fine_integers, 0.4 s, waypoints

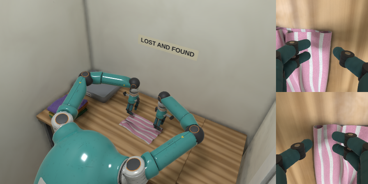R 546 -116 856, 0 0 -100, -100 2 0, 32, tips 0 -24 144, 12 24 146, -12 25 146. L 555 101 855, 0 0 -100, 100 -2 0, 37, tips 0 27 145, 12 -26 146, -12 -27 147. Base. Camera -332 -502 1885, 65 42 -63, 57 -82 4
54643,-11635,85581,21995,-22411,-4,3164,0,-2431,14448,1152,2402,14585,-1151,2484,14604,55455,10121,85485,22407,22009,21,3653,0,2692,14527,1152,-2647,14645,-1152,-2695,14651,0,0,0

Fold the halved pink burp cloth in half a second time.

55021,-11619,83914,21993,-22404,-9,3019,0,-2415,14575,1152,2348,14636,-1151,2345,14653,55794,10356,83691,22410,22008,23,1722,0,2021,14478,1152,-2177,14620,-1152,-2125,14626,3,-5,-1
